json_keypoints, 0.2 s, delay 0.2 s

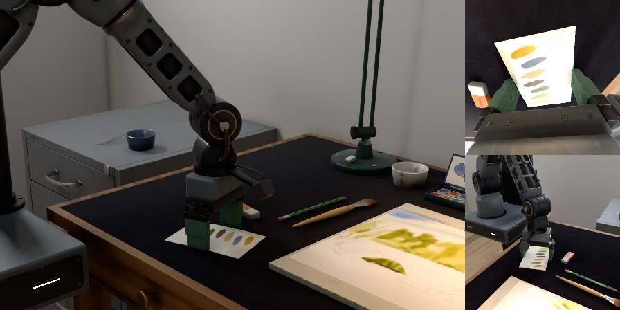R 244 399 13, 1 -2 -100, 31 -95 3, 94. Camera 1074 -326 500, -70 64 -31, 68 74 0
{"arm": {"points": [241.9, 401.4, 133.4, 226.1, 452.6, 12.0, 261.3, 344.7, 15.0]}}

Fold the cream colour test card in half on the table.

{"arm": {"points": [241.9, 399.0, 131.7, 227.2, 448.5, 9.3, 261.8, 340.0, 14.3]}}
